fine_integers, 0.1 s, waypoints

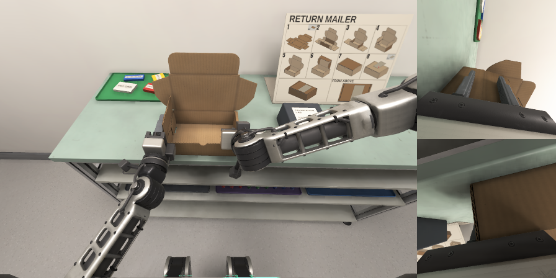R 468 -91 38, 80 -2 -60, 2 100 0, 9. L 464 133 70, 100 -3 -1, 0 -5 100, 50. Base. Head 0 52. Camera 115 0 444, 62 0 -78, 0 -100 0
46781,-9141,3781,227,22188,-171,884,46381,13264,7034,12668,11651,12255,4964,0,0,0,-17,9009

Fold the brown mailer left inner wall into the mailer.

46638,-8824,3678,122,22190,-77,16,47766,12836,7237,13587,11125,13018,4961,-16,-1,4,151,8879
